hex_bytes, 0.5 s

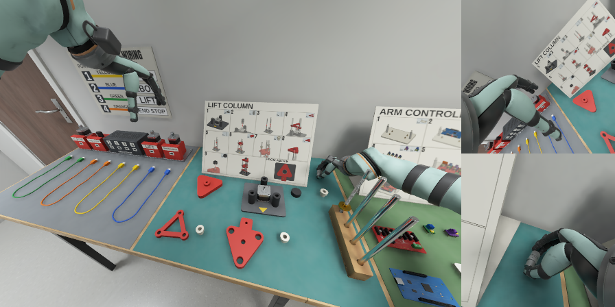R 337 445 442, -37 91 20, 48 0 88, 32, tips 13 16 105, 20 60 106, 5 60 105. L -192 121 343, 0 100 0, -22 0 -98, 81, tips 13 10 103, 18 -89 104, 3 -90 105. Base. Camera 464, -3 60 80, 100 5 0

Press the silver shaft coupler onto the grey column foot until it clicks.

800800800800800800CFF80C85B7EB7F77ED7F88017EE7F2800800800800800800000800800800800800800800800800800800800
